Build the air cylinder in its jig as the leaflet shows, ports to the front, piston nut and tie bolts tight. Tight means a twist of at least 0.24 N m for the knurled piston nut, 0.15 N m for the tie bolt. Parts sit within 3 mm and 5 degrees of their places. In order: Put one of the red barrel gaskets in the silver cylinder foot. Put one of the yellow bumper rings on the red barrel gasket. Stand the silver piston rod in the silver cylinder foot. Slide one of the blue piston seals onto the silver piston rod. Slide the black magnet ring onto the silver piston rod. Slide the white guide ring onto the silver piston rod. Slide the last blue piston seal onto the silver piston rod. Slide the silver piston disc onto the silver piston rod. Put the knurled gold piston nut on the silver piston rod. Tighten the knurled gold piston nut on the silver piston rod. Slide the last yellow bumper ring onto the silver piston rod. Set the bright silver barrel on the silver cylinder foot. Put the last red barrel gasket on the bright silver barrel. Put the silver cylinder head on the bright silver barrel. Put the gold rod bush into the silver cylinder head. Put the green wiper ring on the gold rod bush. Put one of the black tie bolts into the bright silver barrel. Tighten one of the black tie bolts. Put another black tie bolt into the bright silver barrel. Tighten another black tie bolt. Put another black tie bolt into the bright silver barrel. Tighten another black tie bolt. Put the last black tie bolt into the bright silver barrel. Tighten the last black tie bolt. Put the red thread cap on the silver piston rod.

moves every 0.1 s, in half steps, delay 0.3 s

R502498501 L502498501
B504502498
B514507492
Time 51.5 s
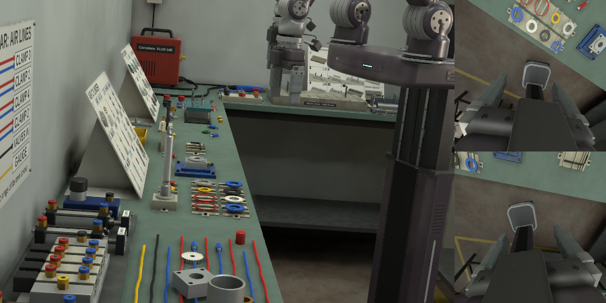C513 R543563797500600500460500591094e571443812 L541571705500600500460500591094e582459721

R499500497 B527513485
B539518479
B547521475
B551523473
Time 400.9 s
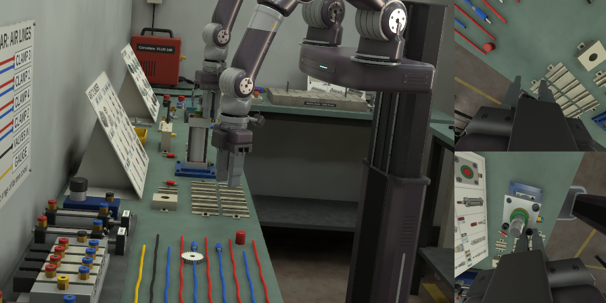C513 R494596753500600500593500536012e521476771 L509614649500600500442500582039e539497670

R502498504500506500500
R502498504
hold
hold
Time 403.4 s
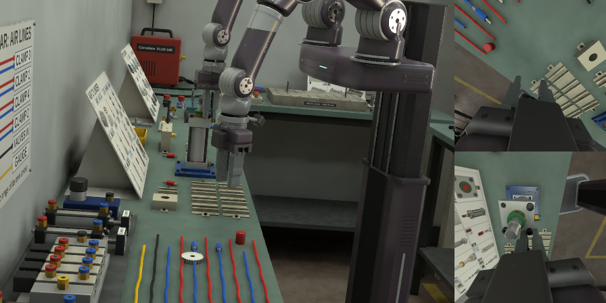C513 R493596753500600500600500508012e521476771 L509614649500600500442500582039e539497670

R508498506500408500500
R509496504500388500500
R508498506500386500500
R508500510500386500500
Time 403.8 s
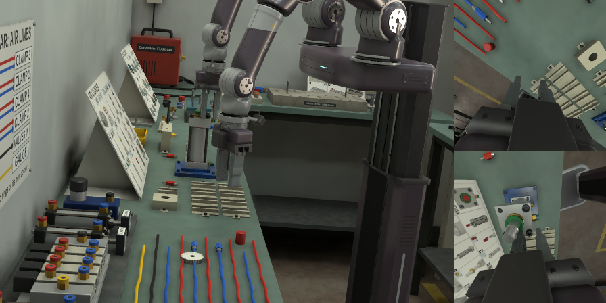C513 R494596754500600500597500522017e521477771 L509614649500600500442500582039e539497670

R507500512500386500500
R505498511500390500500
R503498509500400500500
R503498507500436500500
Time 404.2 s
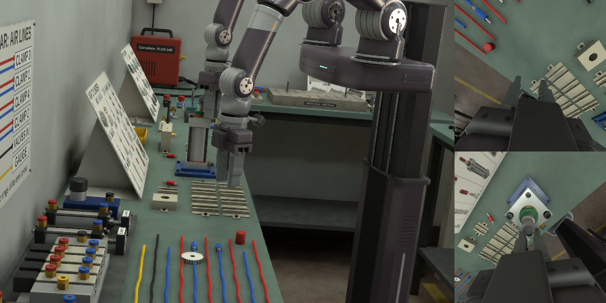C513 R495596755500600500534500594017e522476771 L509614649500600500442500582039e539497670

R502498504500482500483
R501498498500542500500
R500500493500592500500
R499500494500612500500
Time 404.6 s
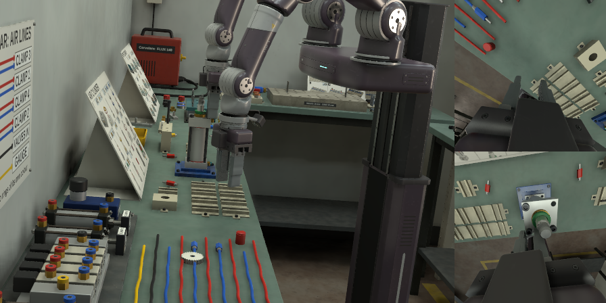C513 R495596756500600500487500599013e522475772 L509614649500600500442500582039e539497670

R496500495500614500500
R495500497500614500500
R494500498499614502500
R493498500499612502500
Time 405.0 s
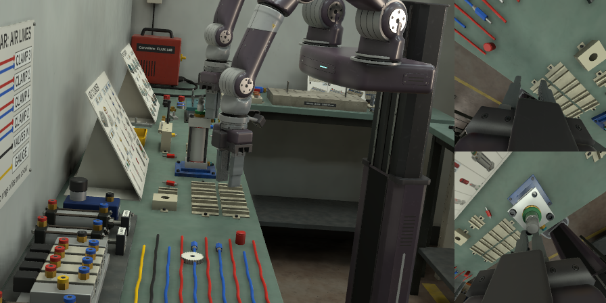C513 R495596754500600500551500586012e522476771 L509614649500600500442500582039e539497670

R492498502499602502500
R496498502499564502500
R501498503499526502500
hold
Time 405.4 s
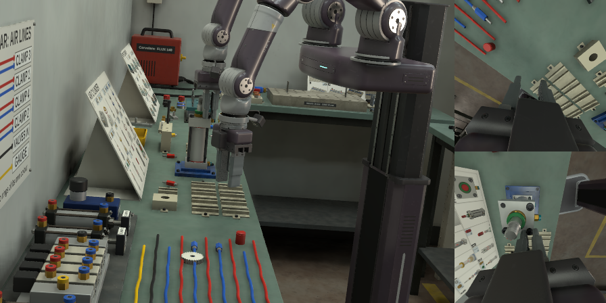C513 R493596753500600500600500508012e521477771 L509614649500600500442500582039e539497670

hold
R507498504500450500514
R510498507500402500506
R510498507500388500500
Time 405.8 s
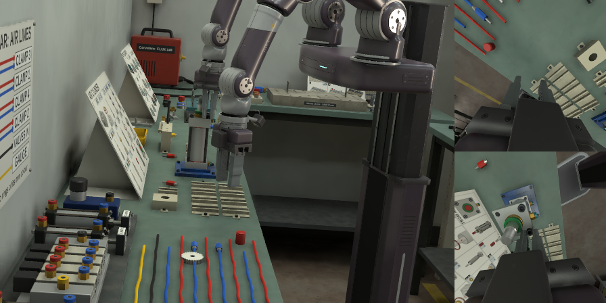C513 R493596753500600500600500496012e521477771 L509614649500600500442500582039e539497670

R509498508500386500500
R508498510500386500500
R505500511500386500500
R504500512500388500500
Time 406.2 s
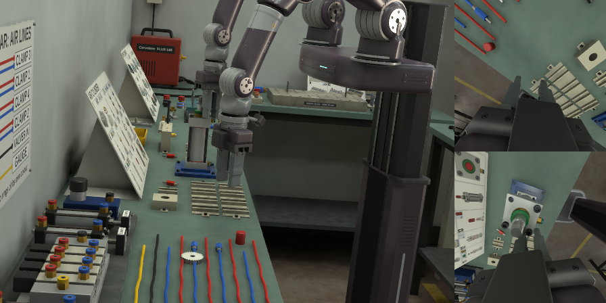C513 R495596754500600500579500562018e521476771 L509614649500600500442500582039e539497670

R502498511500398500500
R503498507500436500500
R503498502500482500482
R502498497500542500500
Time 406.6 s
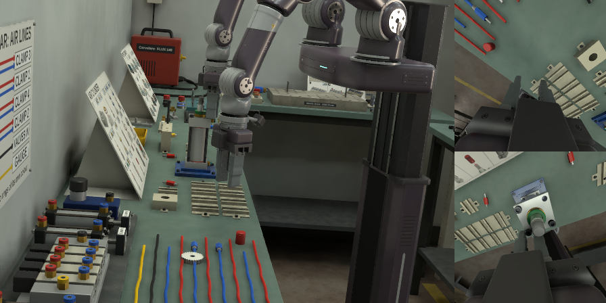C513 R495596756500600500495500600018e521475772 L509614649500600500442500582039e539497670

R502500494500592500500
R499498494500612500500
R496498495500616500500
R495498497500616500500
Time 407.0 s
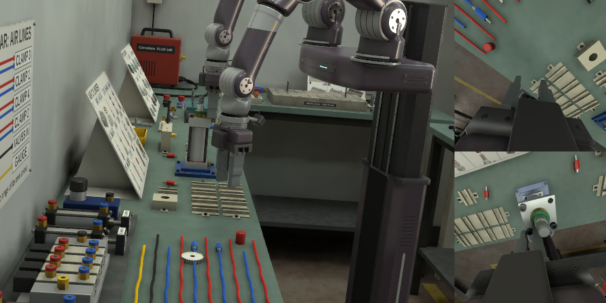C513 R495596755500600500520500598012e522476772 L509614649500600500442500582039e539497670

R494498498499614502500
R493498500499612502500
R493498500500602500500
R496498502500564500500
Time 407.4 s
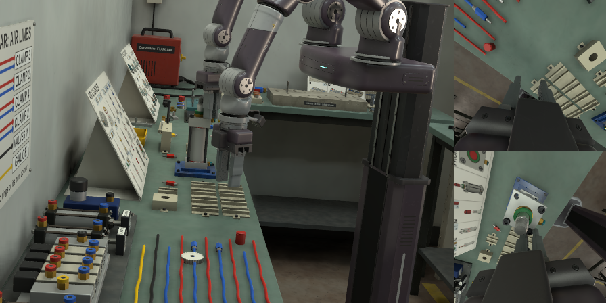C513 R494596753500600500583500555012e521476771 L509614649500600500442500582039e539497670

R499498504499518502514
R504498505499458502505
R508498506500408500500
R511498505500388500500
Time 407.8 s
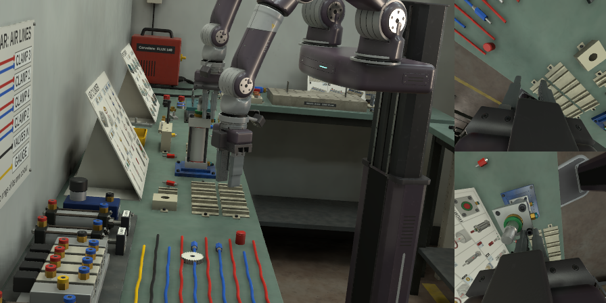C513 R493596753500600500600500499024e521477771 L509614649500600500442500582039e539497670

R510498507500386500500
R507498507500386500500
R505498511500386500500
R504498512500388500500
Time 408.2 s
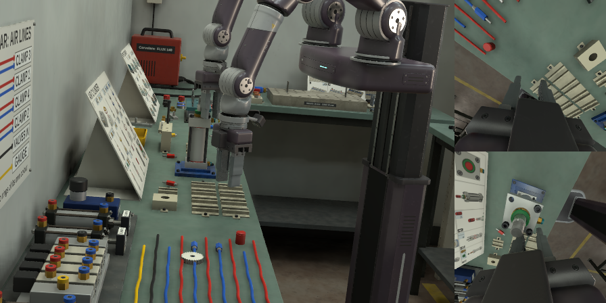C513 R494596754500600500579500562026e521476771 L509614649500600500442500582039e539497670

R502498511500398500500
R502498508500436500500
R502498504500484500483
R501500498500544500500
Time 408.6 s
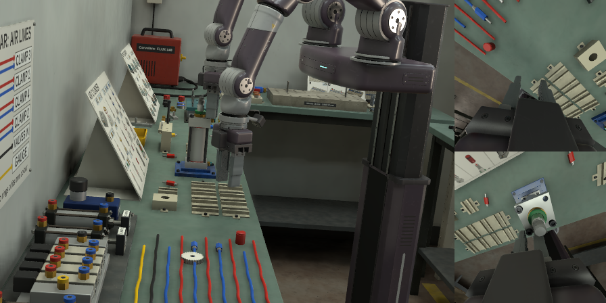C513 R495596755500600500504500600017e521475772 L509614649500600500442500582039e539497670

R501500496500592500500
R499500494500612500500
R498500496500614500500
R496500495499614502500
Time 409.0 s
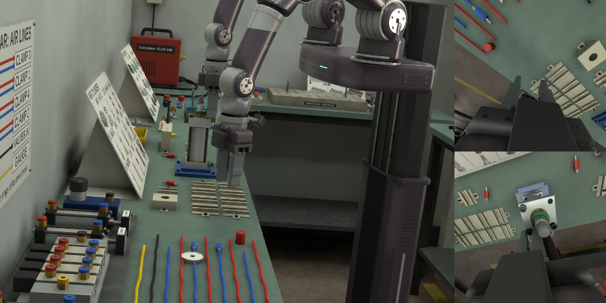C513 R495596755500600500521500598012e521476772 L509614649500600500442500582039e539497670

R495500497499614502500
R494500498499612502500
R493500500499602502500
R496498502499564502500
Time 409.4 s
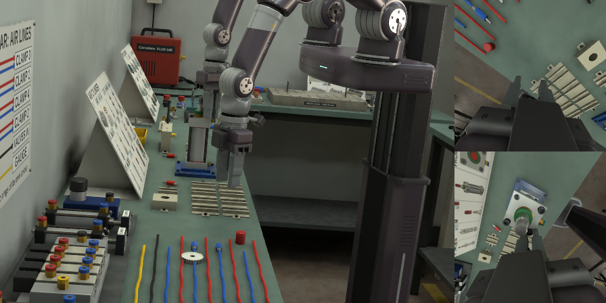C513 R494596754500600501583500555012e521476771 L509614649500600500442500582039e539497670

R499498502499524502500
R499498502500506500500
hold
hold
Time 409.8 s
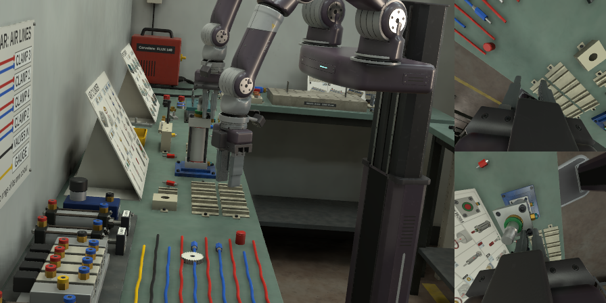C513 R493596753500600500600500497012e521477771 L509614649500600500442500582039e539497670

R505498503499450502515
R509498504499402502506
R511498505500386500500
R510498507500384500500
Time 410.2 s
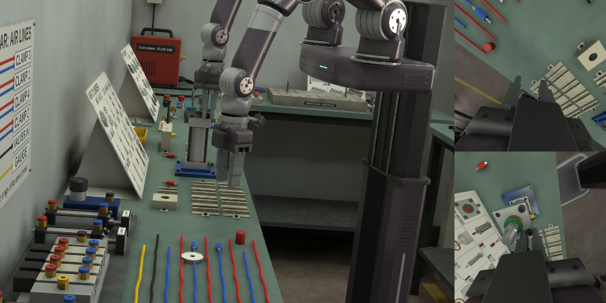C513 R493596753500600500600500501013e521477771 L509614649500600500442500582039e539497670

R508498510500386500500
R507500512500386500500
R507500512500388500500
R505498511500400500500
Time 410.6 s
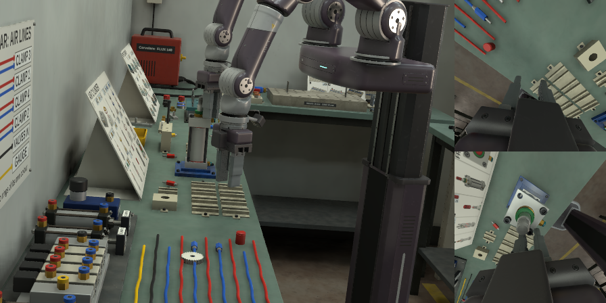C513 R495596754499600500563501578018e522476771 L509614649500600500442500582039e539497670

R503498509500436500500
R502498504500482500482
R502498497501542498500
R502498494501592498500
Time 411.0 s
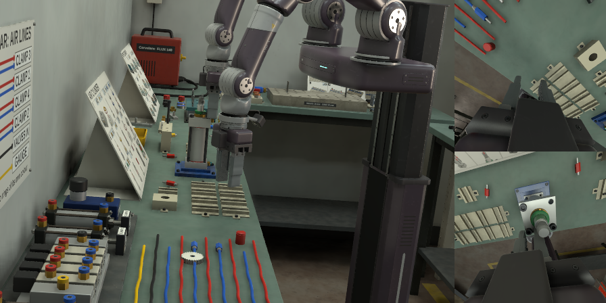C513 R495596756500600499490501600018e522475772 L509614649500600500442500582039e539497670

R499496494500612500500
R498496496499616502500
R495496497499616502500
R494496498500614500500
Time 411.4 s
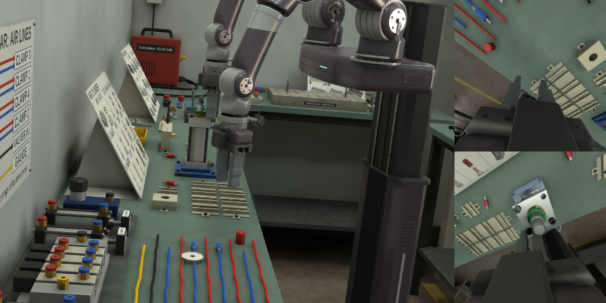C513 R495596755500600500531500595012e521475772 L509614649500600500442500582039e539497670

R493496500500612500500
R493496503500602500500
R496496502501566503500
R501498503501518503515
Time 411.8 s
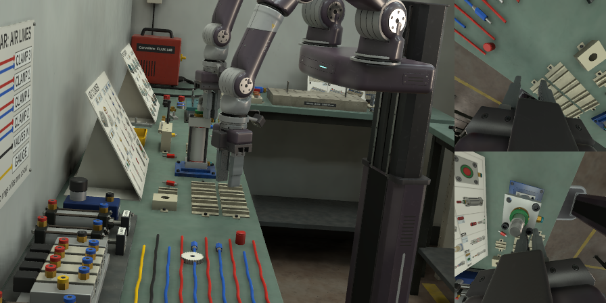C513 R494596753500600500593500536012e521476771 L509614649500600500442500582039e539497670

R507498504500458500505
R508498506500408500500
R508500506500388500500
R510498507500386500500
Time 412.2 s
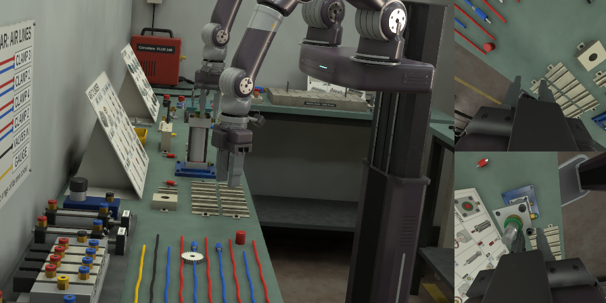C513 R493596753500600500600500504027e521476771 L509614649500600500442500582039e539497670

R509498508500386500500
R505498511500386500500
R502500511500388500500
R502500511500398500500
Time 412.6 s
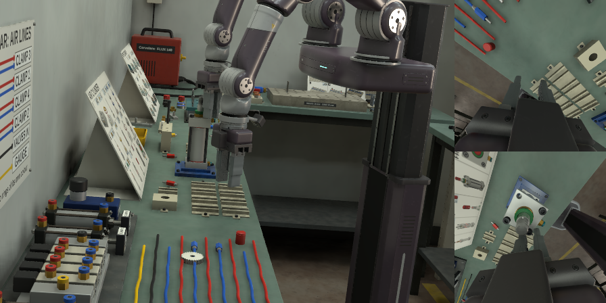C513 R495596754500600500554500584017e522476771 L509614649500600500442500582039e539497670

R503498507500436500500
R502498504500484500483
R503498499500542500500
R502500494500592500500
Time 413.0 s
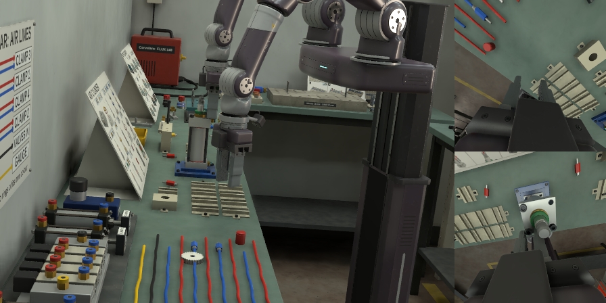C513 R495596756500600500490500599017e521475772 L509614649500600500442500582039e539497670

R498498492500612500500
R497498493500614500500
R495498497500614500500
R494496498499614502500
